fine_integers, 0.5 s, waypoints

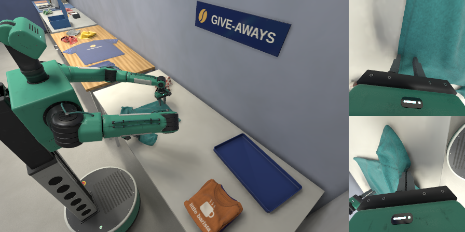R 386 -63 29, 50 -3 -87, -87 -2 -50, 2. L 731 131 14, 0 1 -100, -100 4 0, 34. Base. Camera 112 -840 950, 44 58 -69, 79 -61 0
38615,-6265,2932,-19538,19229,-5498,241,73144,13063,1432,-21664,22660,135,3354,0,0,0

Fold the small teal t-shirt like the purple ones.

38638,-6256,2909,-19544,19233,-5508,458,73150,13163,1196,-21732,22532,37,2549,-8,5,-1
